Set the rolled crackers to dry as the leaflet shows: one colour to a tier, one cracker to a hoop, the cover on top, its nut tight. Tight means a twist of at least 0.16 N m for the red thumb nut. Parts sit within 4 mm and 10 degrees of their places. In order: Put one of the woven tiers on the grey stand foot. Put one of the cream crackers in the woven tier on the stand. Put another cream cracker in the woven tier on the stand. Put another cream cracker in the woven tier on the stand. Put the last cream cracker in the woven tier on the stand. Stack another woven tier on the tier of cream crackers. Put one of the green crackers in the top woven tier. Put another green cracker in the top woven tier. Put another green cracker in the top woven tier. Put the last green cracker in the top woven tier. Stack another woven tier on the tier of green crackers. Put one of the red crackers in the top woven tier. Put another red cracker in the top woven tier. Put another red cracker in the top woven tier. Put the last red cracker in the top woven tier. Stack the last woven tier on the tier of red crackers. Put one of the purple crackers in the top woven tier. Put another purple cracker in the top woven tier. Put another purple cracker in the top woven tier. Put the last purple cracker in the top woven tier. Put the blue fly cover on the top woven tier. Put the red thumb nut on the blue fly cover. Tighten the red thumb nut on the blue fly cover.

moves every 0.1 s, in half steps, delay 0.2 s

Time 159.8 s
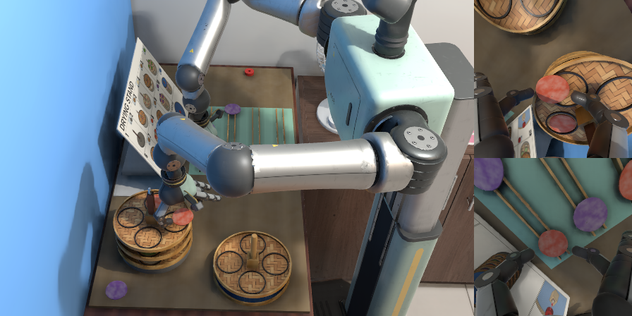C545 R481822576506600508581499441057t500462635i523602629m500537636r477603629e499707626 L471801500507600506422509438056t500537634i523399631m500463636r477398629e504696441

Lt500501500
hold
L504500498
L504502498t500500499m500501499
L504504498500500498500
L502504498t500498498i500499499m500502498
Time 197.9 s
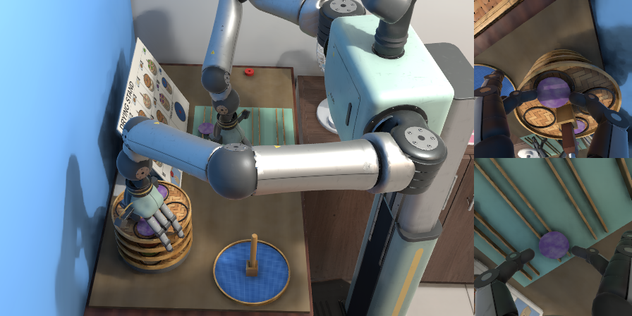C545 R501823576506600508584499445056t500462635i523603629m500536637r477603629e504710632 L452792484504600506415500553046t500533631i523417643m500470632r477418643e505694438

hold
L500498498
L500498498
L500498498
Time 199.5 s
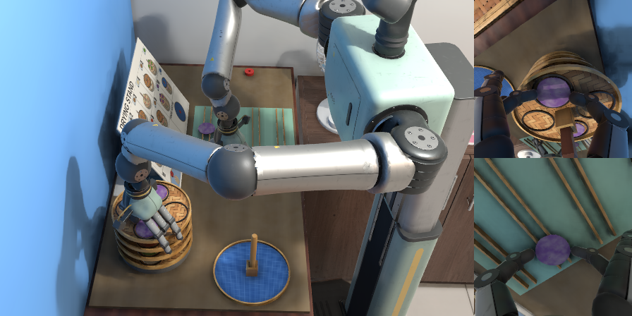C545 R501828576506600508584499445055t500463634i523603629m500535636r477603629e503713630 L451794483503600506415500553046t500533631i523417643m500470633r477418643e505695438

Rt500503497i500501499m500501500 L506490496t500503503i500487492m500495504r500486491
R502500498t500501501i500501500m500497500r500501500 L514480490i500487491r500484490
Rt500501502i500496503m500494500r500495504 L526468483t500500499i500486490m500500497r500486490
Ri500494505r500494505 L547464477504494496500t500497496m500501499
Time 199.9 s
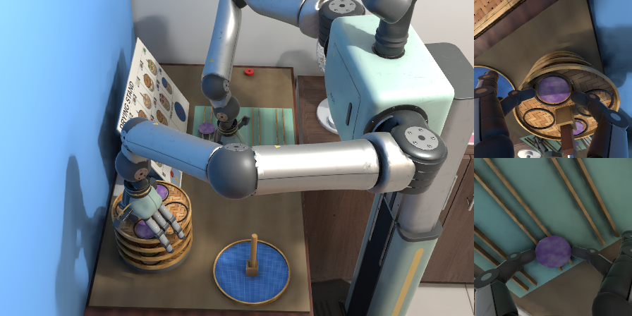C545 R501829576506600508584499445052t500465631i523602629m500535635r477601630e503714630 L451792483503600506415500553054t500537634i523409638m500465636r477408637e505694438

Rt500502500i500492506m500494498r500494505 L571468470508488490500t500495495i500498498m500505499r500499499
Rt500503499i500495504r500494505 L591476466512484486500t500499497i500498498m500501497r500499499
R500498498i500496503r500493505 L605486463514480486500t500500501i500499500m500502499r500499499
R500486494i500496503m500496498r500494504 L607502465514480486500t500499502i500504504m500504499r500502501
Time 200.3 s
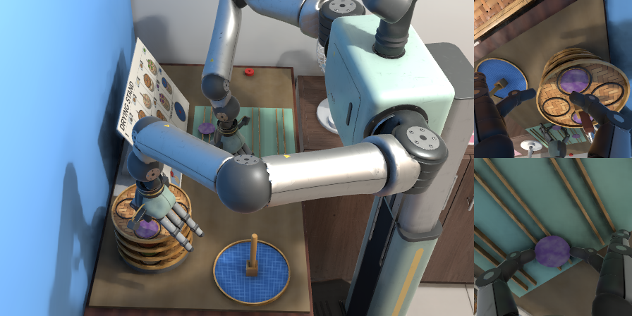C545 R501829576506600508584499445051t500464633i523596635m500532635r477596635e503714630 L463785478507599510413501548048t500533631i523400631m500467635r477400631e509690427

R498470486502502502500 L607514471516480484500t500501500i500499499m500499499r500498498
R493452468500506502500r500496502 L607526477516480484500t500500501i500499499m500500499e556534422
R489440448498512504500r500496502 L607536479516480486500t500501499m500497499e562540424
R486432430496518504500r500496502 L606544487518480488500i500496496r500497498e566546430
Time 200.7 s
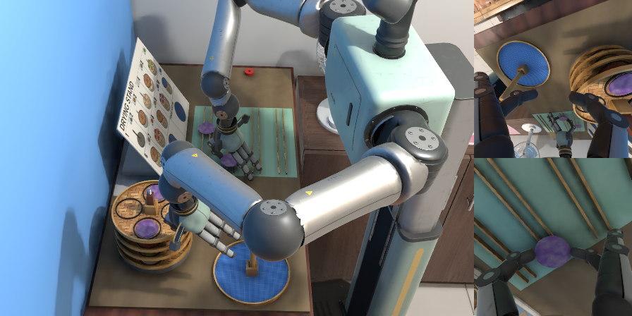C545 R501825574506599508583499444050t500465633i523590640m500533634r477589639e502713630 L485786472515596522406506535047t500534631i523401632m500469633r477402633e521694406

R482428414496522504500t500504499r500495502 L600550495518480488500i500497497r500496496e560548440
R478426409496522504500 L590558512518480488500i500497497r500497497
R474428409496522504500e460458435 L577564530518482490500i500498498
R470428409496524504500e462440425 L557570538516482492500
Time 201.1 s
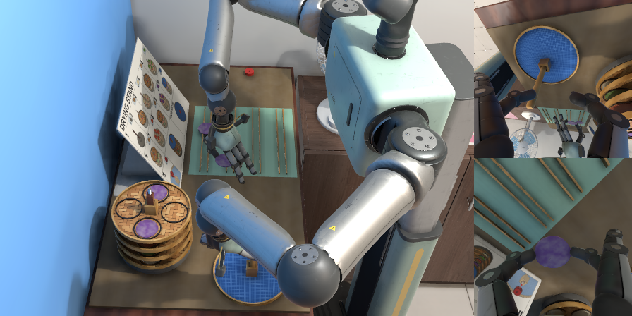C545 R497810558504600504575500433050t500465633i523589640m500533634r477583642e496707622 L507796470519591536403512522050t500534631i523400631m500467632r477399631e535703390

R470432411496524504500e470442423 L533564537512486494500
R465436407496524506500e474448423 L519554528508490496500
R463444407496522506500e480448419 L506536516506494500500
R455452399496522506500e482454410 L502520506
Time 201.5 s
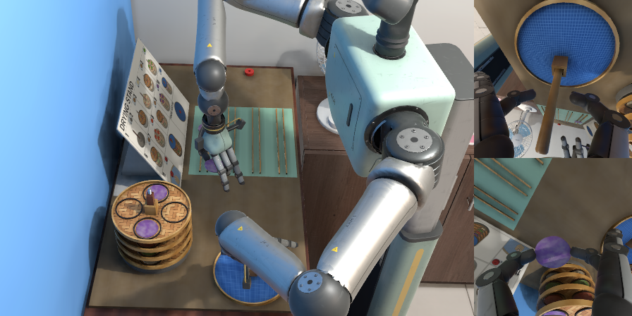C545 R490795538501600501562500421050t500465633i523589640m500533634r477582643e488695606 L518811478520586547402516512050t500534631i523401632m500467632r477398629e540716387

R451466401496522506500e486480412 L504508500500500500500
R445476399496522506500e488494410
R443492403496522506500e491502406
R450510417
